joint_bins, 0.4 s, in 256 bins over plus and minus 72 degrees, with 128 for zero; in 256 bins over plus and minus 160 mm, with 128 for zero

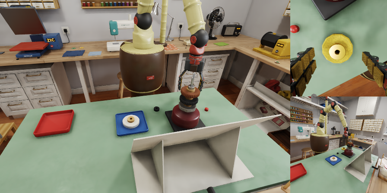R joints -12 17 36 96 0 31 48, 543 107 91, 0 0 -100, -60 -80 0, 93. Torso joints 255. Base. Camera 1150 -380 547, -77 28 -57, 33 94 0

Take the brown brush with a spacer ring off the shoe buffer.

134 124 119 124 128 145 120 115 128 128 128 128
